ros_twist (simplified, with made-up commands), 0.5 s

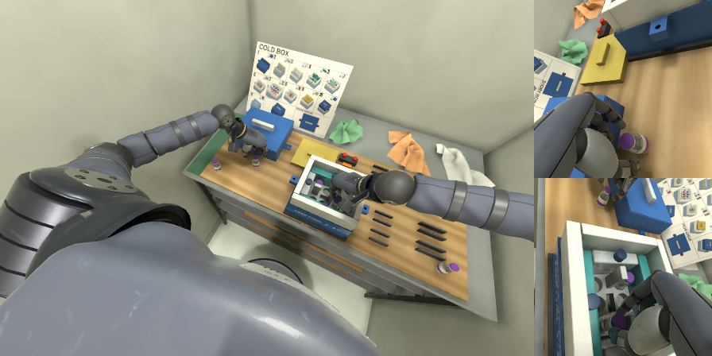R 430 -59 119, -8 -12 -99, 61 78 -14, 8, tips 16 29 124, 15 60 126, 7 45 63, -10 43 56, -22 41 51. L 486 275 75, -6 8 -99, -61 78 10, 27, tips 15 -18 124, 15 -76 125, 7 -43 74, -10 -40 66, -21 -39 60. Base. Camera 110 30 683, 44 23 -87, 45 -89 0

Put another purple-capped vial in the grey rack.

right_twist: {linear: {x: 0.001, y: 0.002, z: -0.024}, angular: {x: 0.00, y: 0.00, z: 0.00}}
right_gripper: {position: 0.000}
right_thumb: {thumb_x: 0.000, thumb_y: 0.000, thumb_z: 0.000}
right_index: {index_x: 0.000, index_y: 0.000, index_z: 0.000}
right_middle: {middle_x: 0.000, middle_y: 0.000, middle_z: 0.000}
right_ring: {ring_x: 0.000, ring_y: 0.000, ring_z: 0.000}
right_little: {little_x: 0.000, little_y: 0.000, little_z: 0.000}
left_twist: {linear: {x: 0.001, y: 0.001, z: 0.000}, angular: {x: 0.00, y: 0.00, z: 0.00}}
left_gripper: {position: 0.027}
left_thumb: {thumb_x: 0.000, thumb_y: 0.000, thumb_z: 0.000}
left_index: {index_x: 0.000, index_y: 0.000, index_z: 0.000}
left_middle: {middle_x: 0.000, middle_y: 0.000, middle_z: 0.000}
left_ring: {ring_x: 0.000, ring_y: 0.000, ring_z: 0.000}
left_little: {little_x: 0.000, little_y: 0.000, little_z: 0.000}
cmd_vel: {linear: {x: 0.000, y: 0.000}, angular: {z: 0.000}}
